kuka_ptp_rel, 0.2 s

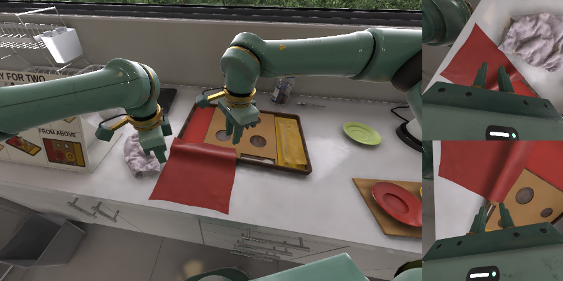R joints 114 37 -100 110 -112 102 -63, 462 -143 130, 1 0 -100, 97 23 1, 29. L joints 101 25 -88 106 128 -112 37, 453 67 109, 0 0 -100, 99 15 0, 24. Torso joints 273. Base. Head -12 48. Camera 170 -17 457, 65 -14 -74, -21 -98 0

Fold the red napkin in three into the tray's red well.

R: PTP_REL {A1 -1.80, A2 -0.08, A3 1.77, A4 6.08, A5 -1.56, A6 0.09, A7 14.16}
R: GRIP(23.9)
L: PTP_REL {A1 -2.00, A2 1.62, A3 0.62, A4 3.62, A5 -1.58, A6 -0.29, A7 -4.80}
